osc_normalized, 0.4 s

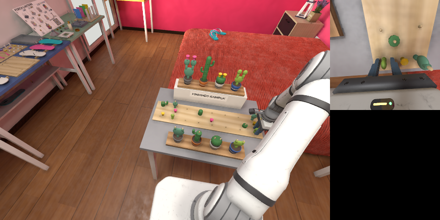R 527 -289 28, 0 0 -100, 100 -5 0, 30. Base. Camera 0 162 752, 63 10 -77, 16 -99 0

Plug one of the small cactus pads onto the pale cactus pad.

[-0.004, 0.008, -0.025, 0.000, 0.000, 0.000, 0.45, 0.000, 0.000, 0.000]
